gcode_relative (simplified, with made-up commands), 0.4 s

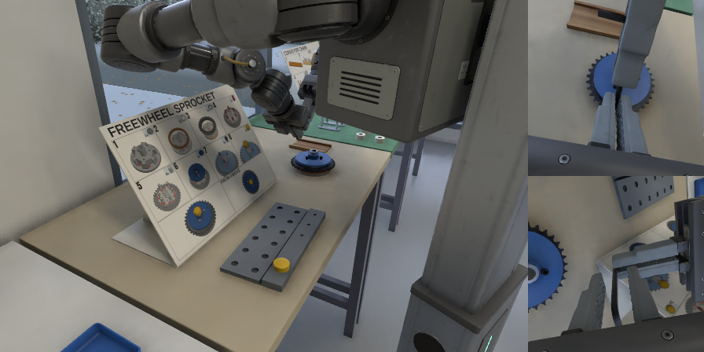R 415 -85 1041, -25 67 -70, -24 66 71, 25. L 403 -52 1019, 24 -66 -71, -94 -34 0, 4. Base. Camera -264 600 1358, 70 -56 -45, -63 -78 0

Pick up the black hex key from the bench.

T1 G91 G1 X-0.1 Y-0.6 Z-0.4 A0.0 B0.0 C0.0 S0.3
T2 G91 G1 X0.0 Y0.0 Z0.0 A0.0 B0.0 C0.0 S0.0
